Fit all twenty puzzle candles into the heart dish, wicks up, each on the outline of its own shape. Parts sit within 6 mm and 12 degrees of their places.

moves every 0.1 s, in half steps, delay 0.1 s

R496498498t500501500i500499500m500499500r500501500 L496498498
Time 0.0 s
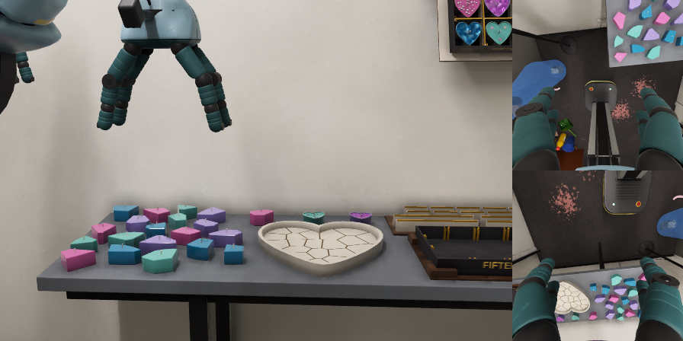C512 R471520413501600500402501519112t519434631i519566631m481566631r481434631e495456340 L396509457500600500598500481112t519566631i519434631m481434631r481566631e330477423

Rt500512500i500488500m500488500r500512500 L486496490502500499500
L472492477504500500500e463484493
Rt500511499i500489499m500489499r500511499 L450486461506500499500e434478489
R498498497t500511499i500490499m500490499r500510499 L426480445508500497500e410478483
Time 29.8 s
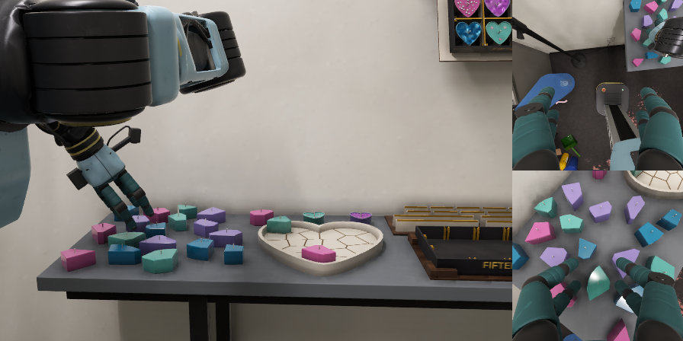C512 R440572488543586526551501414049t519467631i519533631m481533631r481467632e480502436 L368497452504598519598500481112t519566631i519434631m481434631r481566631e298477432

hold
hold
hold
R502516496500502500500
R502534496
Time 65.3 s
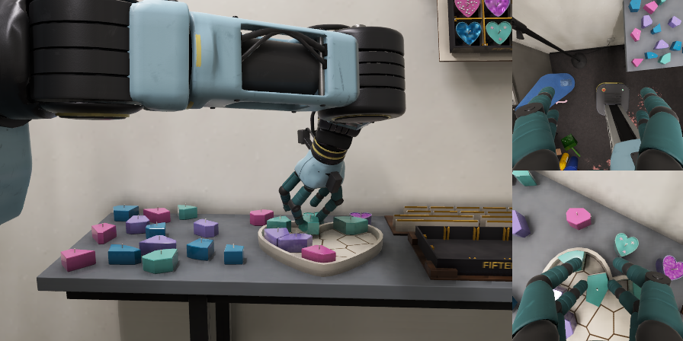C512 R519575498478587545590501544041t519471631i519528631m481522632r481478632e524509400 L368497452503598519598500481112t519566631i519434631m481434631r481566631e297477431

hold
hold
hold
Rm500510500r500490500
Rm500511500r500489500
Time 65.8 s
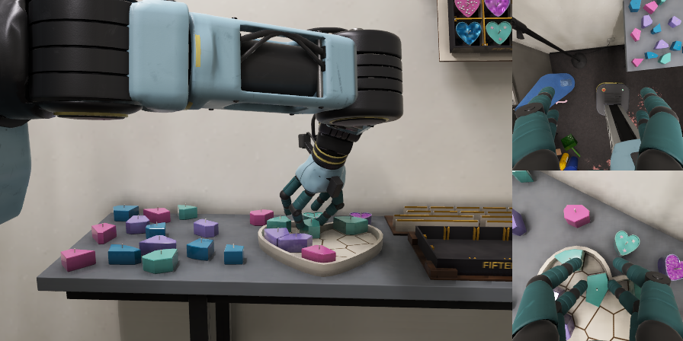C512 R520577498478587545590501544041t519471631i519528631m481522632r481478632e524509400 L368497452503598519598500481112t519566631i519434631m481434631r481566631e297477431

Rm500511500r500488500
Rm500505500r500495500
Rm500499500r500501500
Rm500497499r500504499
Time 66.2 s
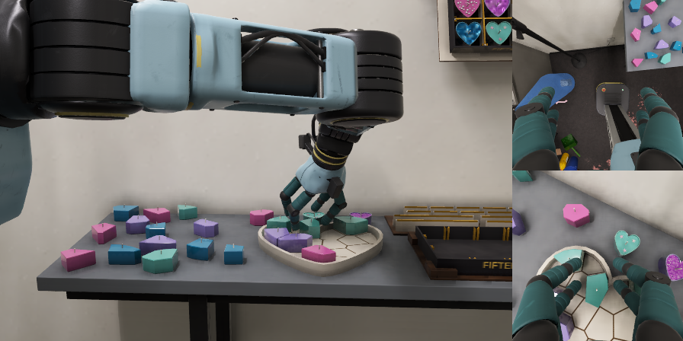C512 R520577498478587545590501544041t519471631i519528631m481532632r481468632e524509400 L368497452503598519598500481112t519566631i519434631m481434631r481566631e297477431

hold
Rr500503500
Rm500499500
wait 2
R498488497
R501476497
R501462497
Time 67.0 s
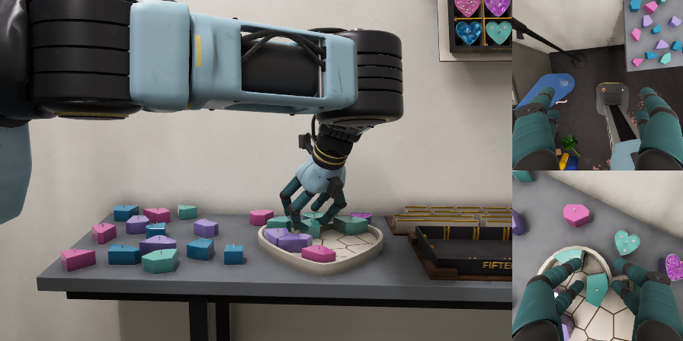C512 R520577498478587545590501544041t519471631i519528631m481528631r481472631e524509400 L368497452503598519598500481112t519566631i519434631m481434631r481566631e297477431

R495452496500498500500e504478495
R473446486500488500500e507474489
R442446475500476500500
R402456460500458500500
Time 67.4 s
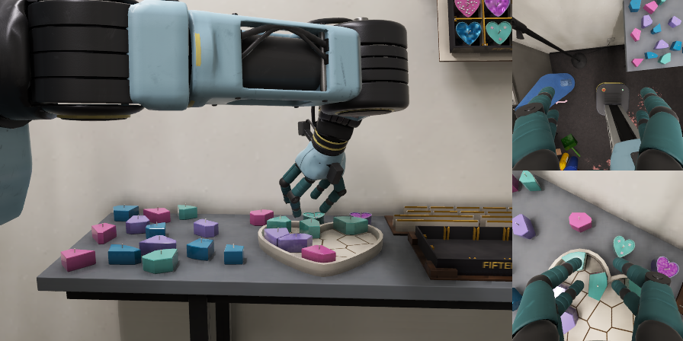C512 R519570498477587545589501545041t519471631i519528631m481528631r481472631e525506399 L368497452503598519598500481112t519566631i519434631m481434631r481566631e297477431

R374470449498444501500
R355484441498436501500
R349494438498432501500
R348502437499432503500
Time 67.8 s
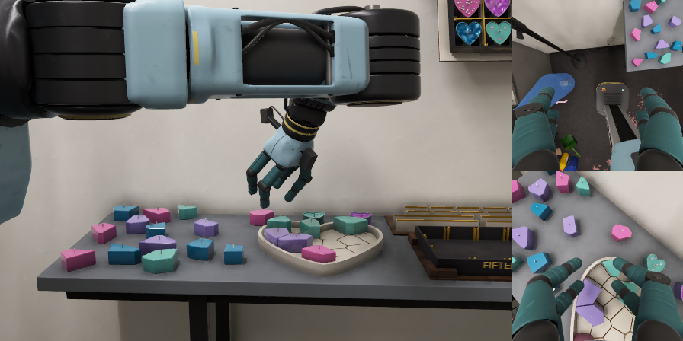C512 R500564490466587536573500568041t519471631i519528631m481528631r481472631e526504395 L368497452503598519598500481112t519566631i519434631m481434631r481566631e297477431

R352510436499434503500
R380532447499446503500e490508522
R415550461498460501500
R453544477498476501500
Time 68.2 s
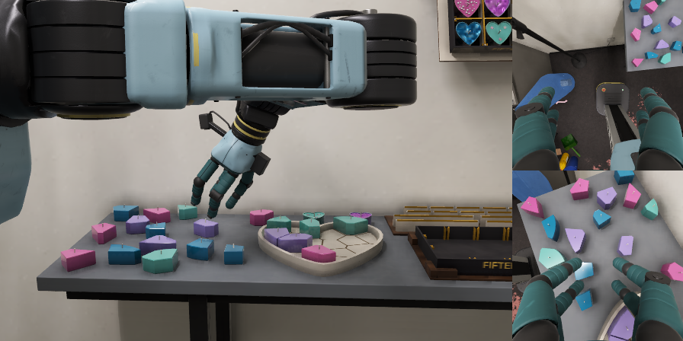C512 R479565481456587523547500588041t519471631i519528631m481528631r481472631e526505397 L368497452503598519598500481112t519566631i519434631m481434631r481566631e297477431

R478526488
hold
hold
hold
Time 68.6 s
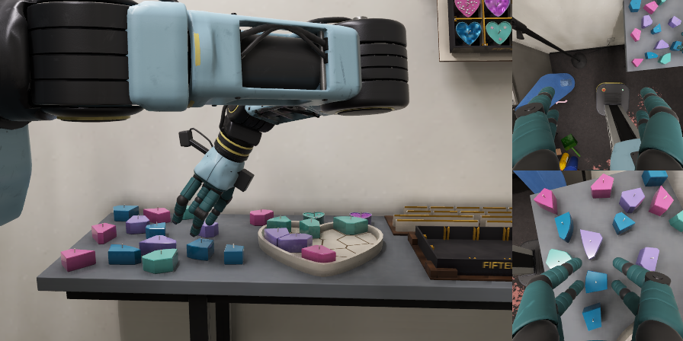C512 R471572477453587516535501594041t519471631i519528631m481528631r481472631e524507399 L368497452503598519598500481112t519566631i519434631m481434631r481566631e298477431

hold
R496504498t500496500i500505500m500504500r500495500
R495510496
R495522496i500504500m500504500
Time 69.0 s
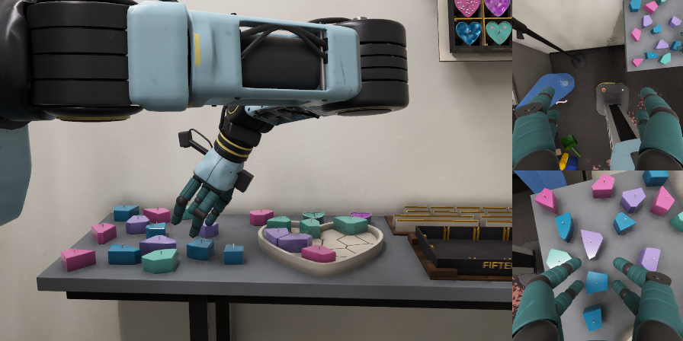C512 R470572477453587516534501594044t519470631i519530631m481530631r481470631e524507399 L368497452503598519598500481112t519566631i519434631m481434631r481566631e297477431

R495530496
R498534497t500499500
R499532498
R500522500
